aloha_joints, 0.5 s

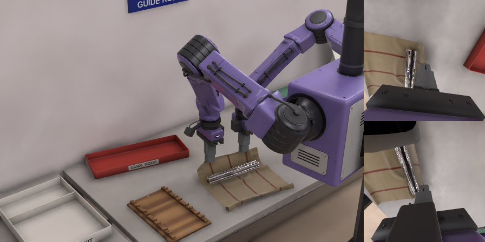R joints 106 20 53 105 -64 -66 22, 435 -52 867, 0 1 -100, 96 -28 0, 2. L joints 119 8 34 99 -44 -47 -33, 472 79 867, 1 0 -100, 96 -28 1, 2. Torso joints 781. Base. Camera -582 1209 1815, 64 -61 -46, -70 -72 -2
[2.082, 0.138, 0.598, 1.733, -0.767, -0.829, -0.582, 0.02, 1.845, 0.346, 0.930, 1.826, -1.111, -1.152, 0.379, 0.02, 0.781, 0.000, 0.000, 0.000]

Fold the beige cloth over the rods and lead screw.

[2.078, 0.137, 0.600, 1.721, -0.761, -0.837, -0.586, 0.00, 1.844, 0.347, 0.931, 1.814, -1.102, -1.158, 0.366, 0.00, 0.781, 0.000, 0.000, 0.000]
